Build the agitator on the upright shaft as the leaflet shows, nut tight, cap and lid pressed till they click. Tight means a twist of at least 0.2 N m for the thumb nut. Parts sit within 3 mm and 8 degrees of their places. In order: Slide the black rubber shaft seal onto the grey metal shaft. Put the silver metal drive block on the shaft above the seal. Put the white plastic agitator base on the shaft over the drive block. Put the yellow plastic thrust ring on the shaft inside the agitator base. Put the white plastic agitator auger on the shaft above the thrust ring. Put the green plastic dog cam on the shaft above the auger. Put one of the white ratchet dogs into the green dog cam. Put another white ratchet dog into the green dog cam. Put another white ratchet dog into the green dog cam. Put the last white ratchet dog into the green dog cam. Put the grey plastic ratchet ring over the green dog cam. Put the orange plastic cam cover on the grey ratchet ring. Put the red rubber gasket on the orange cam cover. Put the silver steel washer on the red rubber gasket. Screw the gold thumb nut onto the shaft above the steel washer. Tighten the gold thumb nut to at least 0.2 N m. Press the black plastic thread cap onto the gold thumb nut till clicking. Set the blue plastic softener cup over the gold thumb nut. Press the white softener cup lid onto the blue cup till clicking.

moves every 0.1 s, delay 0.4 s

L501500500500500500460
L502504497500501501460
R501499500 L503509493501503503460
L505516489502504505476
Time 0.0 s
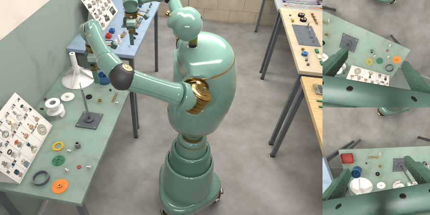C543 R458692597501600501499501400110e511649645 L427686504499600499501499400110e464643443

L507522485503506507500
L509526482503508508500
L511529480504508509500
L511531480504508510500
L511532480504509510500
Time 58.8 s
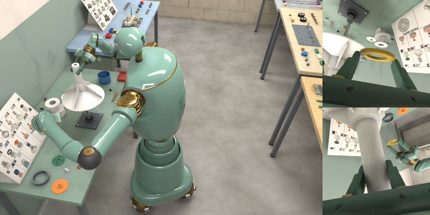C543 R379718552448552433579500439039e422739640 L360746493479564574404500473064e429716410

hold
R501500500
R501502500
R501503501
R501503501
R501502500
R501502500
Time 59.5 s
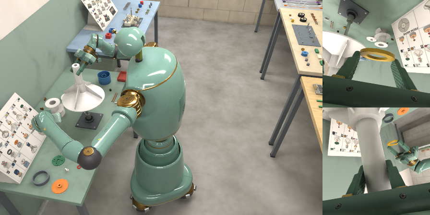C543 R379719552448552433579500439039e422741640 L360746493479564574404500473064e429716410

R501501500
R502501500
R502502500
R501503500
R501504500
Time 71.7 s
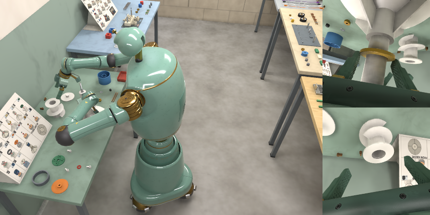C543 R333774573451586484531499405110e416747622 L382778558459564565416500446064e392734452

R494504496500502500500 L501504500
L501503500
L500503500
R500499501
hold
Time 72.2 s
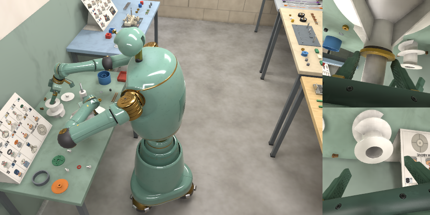C543 R326778569452587487525500403110e413745613 L382783558459564565416500446064e392737452

hold
hold
R500502499 L501500500500500500526
R500506500 L501499499
R500510500 L504495495
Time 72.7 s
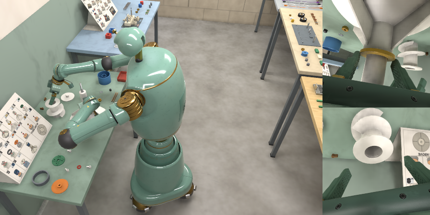C543 R325779569452587488525500403110e413745613 L382784558459564565416500446064e393738452

R499512500 L508490489
R498514500 L513486482
R498515500 L514482476
R499513499 L506478471500503500500
R499511500 L496477468500507500500e518467461
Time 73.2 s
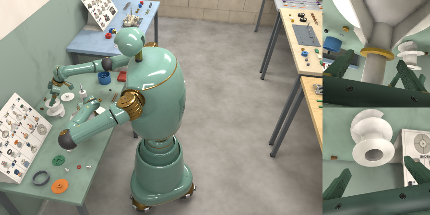C543 R325783568452587488525500403110e413746612 L384782555459564565416500447090e393737449

R499509500 L487477467499510500500
R500507500 L481477468499511500500
R500505500 L479477468500511499500
R500503501 L479478469501511499500
R500501500 L481480474501510500500
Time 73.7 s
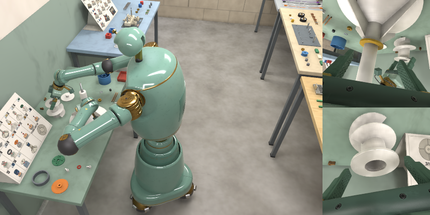C543 R324790569452587488525500403110e414748611 L385772541463564568412500453090e399728435

L484482479500508501500
L487486483500506500500
L490490485500505500500
L493492489500504500500
L495494492500503500500
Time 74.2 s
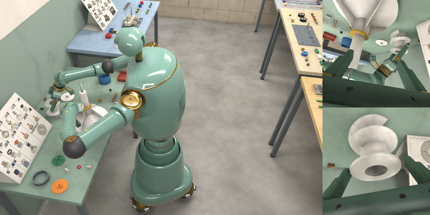C543 R324792568452587488525500403110e414749610 L374760524478564574404500472090e414712419

L498496496
L500499499
hold
hold
hold
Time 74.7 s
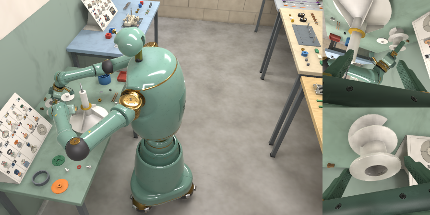C543 R323792568452587488525500403110e414749610 L370756518484564575402500478090e417712417

R501500500500500500460
R501500500500500500460
R500499500500500500460
R500499500500500500490
R501499500500500500490
R501499500500500500490
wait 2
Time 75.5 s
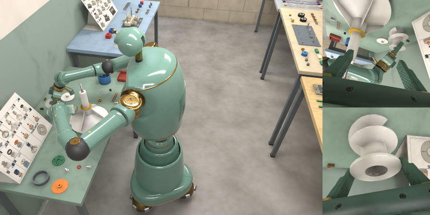C543 R323792568452587488525500403090e414749610 L370756518483564575402500478090e417712417

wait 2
R501493501 L502499500500501500500
R501486501 L504498500500503500500
R501478501 L506498501500505500500
R500471500 L508497502500506500500
R500466500 L510496502500507500500
R501464500 L511496502500508500500
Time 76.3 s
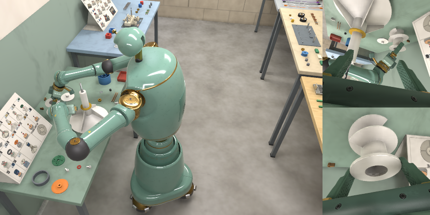C543 R324789569452587488525500403090e414748611 L371755518485564575402500480090e417712417

R501464500 L511497502500508500500
R501464500 L511497503500508500500
R505463499500499500500 L510498502500507500500
R509462499500497500500 L508498501500506500500
R512463500500496500500 L506498501500504500500
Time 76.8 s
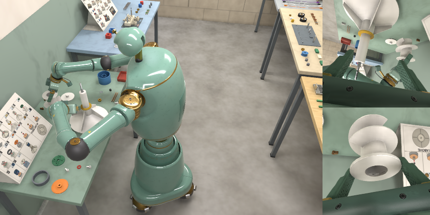C543 R324774569452587488525500403090e412743612 L375754519494564577400500492090e416712417

R513465499500495500500 L504498501500503500500
R514466498500495500500 L504499500500503500500
R514465498500495500500 L503499500500502500500
R514464498500495500500 L502499500500501500500
R514464498500495500500
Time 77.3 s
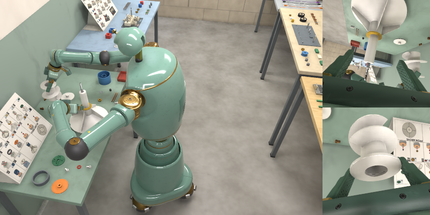C543 R329752569453587485530500405090e410734615 L379753520503564577400500504090e415712418

R514465497500495500500
R515466496500495500500
R515466497500495500500
R516467497500494500500
R521472495500493499500
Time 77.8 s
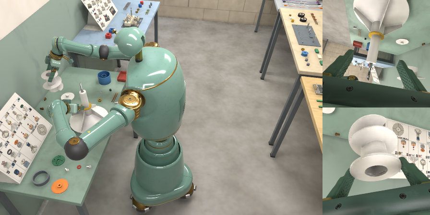C543 R335735567454587481538500408090e409727617 L380753520505564577400500506090e415712418

R526477493500493499500
R530480491500493500500
R532482490500493500500
R534486491500493499500
R535490491500494499500
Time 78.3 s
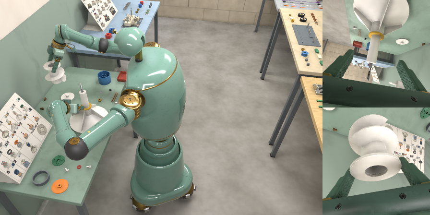C543 R347717565457587476550501413090e409714621 L380753520505564577400500506090e415712418

R535494490500495500500
R536498489500496499500e504495509
R537500490499496499500e504496508
R536502492500497499500e504496509
R527513494500498499500
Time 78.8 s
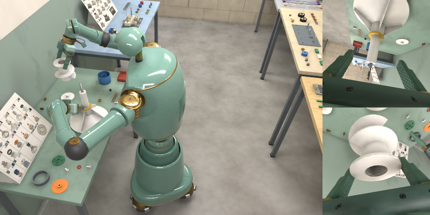C543 R363710560459587471559501419090e411709626 L380753520505564577400500506090e415712418

R515525496
R506527498
R503522499500499500500
R502517500
R500514500
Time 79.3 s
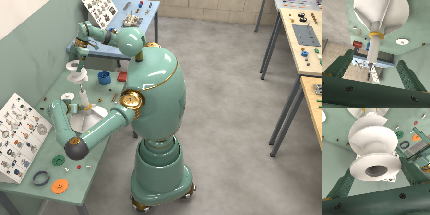C543 R380714556461587469563501422090e413708631 L380753520505564577400500506090e415712418

R500511501
R501509501e501511500
R501506500
R501505500
hold
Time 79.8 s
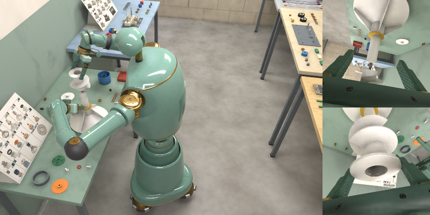C543 R380726555461587469564501423090e413718633 L380753520505564577400500506090e415712418

R501500500
L501499500
hold
hold
R501501500
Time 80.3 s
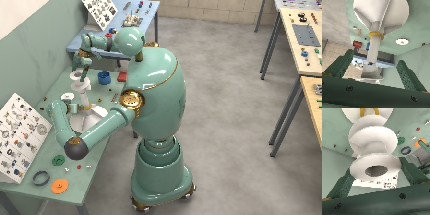C543 R381728555461587469564501423090e413721633 L380753520505564577400500506090e415712418

R501502500
R501502499
R501502499
R501502500
R502501500
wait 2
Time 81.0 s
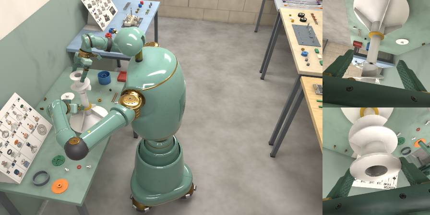C543 R381729555461587469564501423090e413722633 L380753520505564577400500506090e415712418

R500499500
hold
hold
R501500500
R501501500
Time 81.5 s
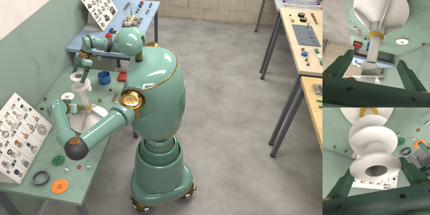C543 R381730555461587469564501423090e413722633 L380753520505564577400500506090e415712418

R501501500
R501501500
R501501500
R500501500
R500502500
R501503500
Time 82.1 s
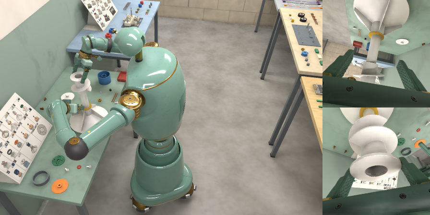C543 R381731555461587469564501423090e414723633 L380753520505564577400500506090e415712418

R501503500
R501502501
R501501501
R501500500
hold
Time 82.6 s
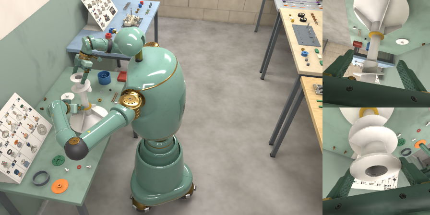C543 R381732555461587469564501423090e414724633 L380753520505564577400500506090e415712418

hold
R501501500 L498503497498498499500
R501504500 L495506493496496499500
R501507500 L493509489494494498500
R500510500e501512499 L491513486492492497500
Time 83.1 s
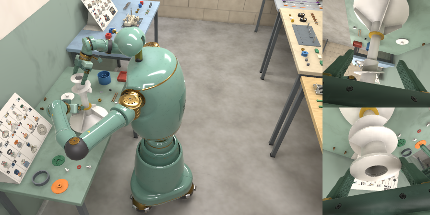C543 R381733555461587469564501423090e414725633 L380753520505564577400500506090e415712418

R500512501e502515499 L489516482490491497500e500494500
R500513501 L488517480489490496500
R501512500 L488516480488489496500
R501513500 L488517481488489496500
R501514500 L488518481488489496500
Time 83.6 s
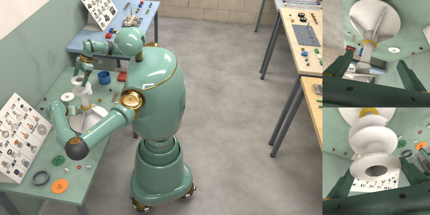C543 R381738555461587469564501423090e415730633 L375759513499573568400505493090e416711417

R501514500 L488519480488490496500
R501514500 L488517480489490496500
R501513500 L489517480489489496500
R501513500e505515498 L489517479488489496500
R501514500 L489516479488489496500
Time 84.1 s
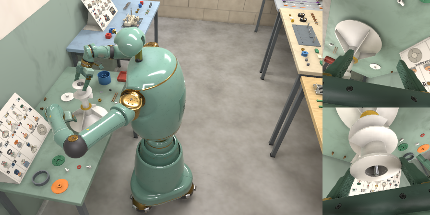C543 R381745555461587469564501423090e416736633 L369768504494585552404509473090e415710418

R501513500 L489516480488489496500
R501512500 L489516481488490496500
R501510500 L490517480488490496500
R500507499 L490517480489489497500
R500506499 L490517481489489497500e487496514
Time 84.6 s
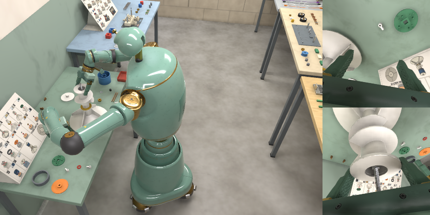C543 R381753555461587469564501423090e419743632 L363778492493595530413509452090e411708421

R501504500 L490518481488490496500
R500503501 L491522485491492497500
L494526490494495498500
R501500500 L498525494
L500522498499499500500
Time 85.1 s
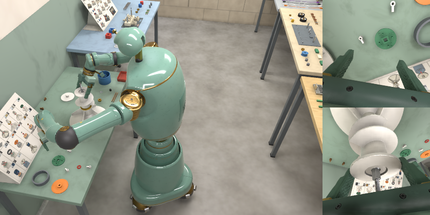C543 R381759555461587469564501423090e421748632 L356789480497600505426502433090e403707429

L501517499
L501514500
L501511500
L501508500
L501503500
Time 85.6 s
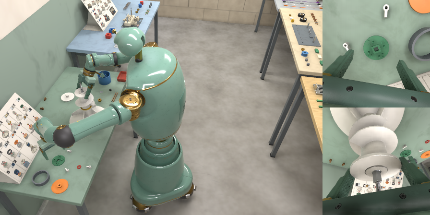C543 R381759555461587469564501423090e421749632 L354801477500600500430500429090e400712433

hold
hold
hold
R500500500
R500501500
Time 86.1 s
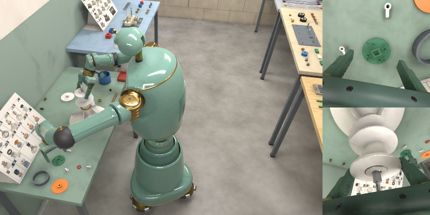C543 R381759555461587469564501423090e421749632 L355805477499600500430499429090e399715434

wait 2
R501501500500500500520 L500502500
R501500500 L499505500
R504494502 L499508500
R507486505 L499510500
R510478508e497483509 L499512501
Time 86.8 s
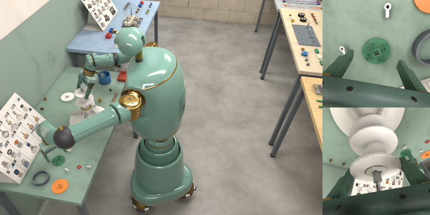C543 R381760555462587469564500423108e421749632 L355806477499600500430499429090e399715434

R513472511e497477512 L499513502
R515468514e498471517 L499511502
R514468519499500501500e503473521 L500508500
R504482527498498502500e514496524 L500506500
R493497535496497503500e525519524 L500505500
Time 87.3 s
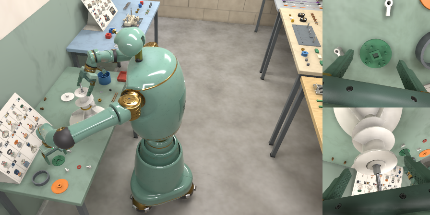C543 R385751559461587469564501423110e420742636 L354812478500600500430500429090e397718436

R488505540495497504500e532528523 L500504500
R488506540496497505500e533527520 L500502500
R489505534497497505500e527522514
R490504527498498504500e521516509 L500500500
R492504522498499503500e516512506
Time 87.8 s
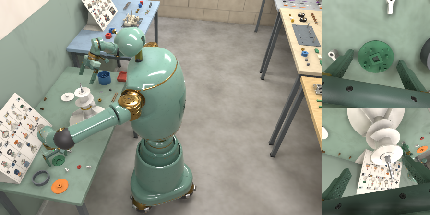C543 R385744575458583462566499425110e430743649 L354816478499600500430499429090e397720437

R494503518498499502500e513509505
R496502514e510506503
R498501511499500501500e507504502
R499500506
hold
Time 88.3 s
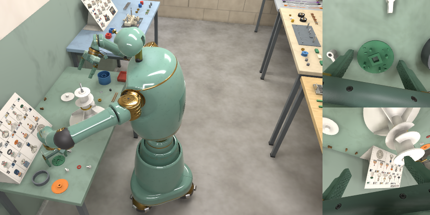C543 R380746589455578456570500428110e441752654 L353816478499600500430499429090e397721438

hold
hold
R501499500
hold
hold
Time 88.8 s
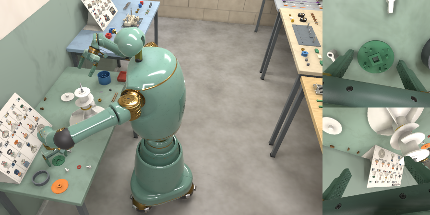C543 R379746593454577455570500428110e443753655 L353816478499600500430499429090e397721438

L501500500
hold
L501501500
L502501500
hold
L501501500
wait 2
L501501500500500500495
hold
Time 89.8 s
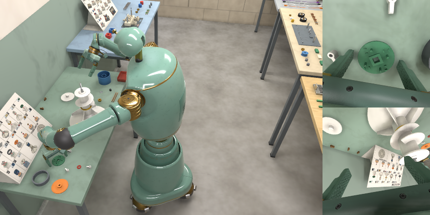C543 R379746593454577455570500428110e443753655 L354816478499600500430499429090e397721437

L501501500500500500495
L501501500500500500495
hold
L501501500500500500495
hold
L500501500500500500495
hold
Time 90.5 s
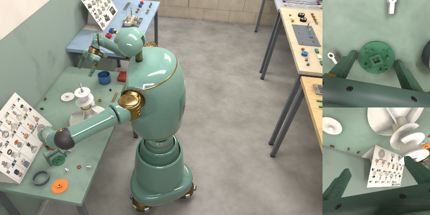C543 R379746593454577455570500428110e443753655 L354816478499600500430499429080e397721437

L500501500500500500495
hold
L500501500500500500495
L500501500500500500504
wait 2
R500500500500500500460 L501493499
R500500500500500500460 L501484499
R501499500500500500460 L500474500
R501499500500500501460 L500468500e504481495
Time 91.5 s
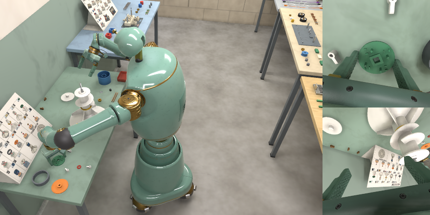C543 R379746593454577455570500428110e443753655 L354816478499600500430499429071e397721437

R501499500500500501460 L501461501
R501500500500500500480 L503457503
L508459510
L511462518
L513463522
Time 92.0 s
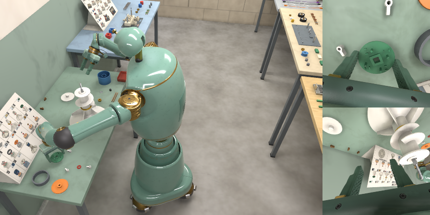C543 R379746593454577455570500428040e444753655 L354806478499600500430499429071e399715435

L514463524
L515465524e499477507
L515466523e498476510
L515465523
L516464524
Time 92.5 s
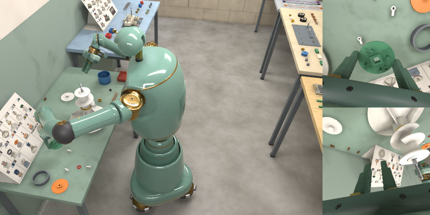C543 R379746593454577455570500428020e444753655 L358784485498600500430499429071e401704433

L517466524
L516466523
L517465523
L517464524
L514469528
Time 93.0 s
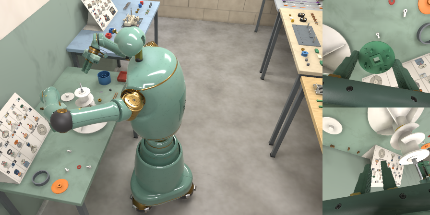C543 R379746593454577455570500428020e444753655 L366765498498600500430499429071e401691437

L511475534
L508479539
L506481541
L506482541
L507483540
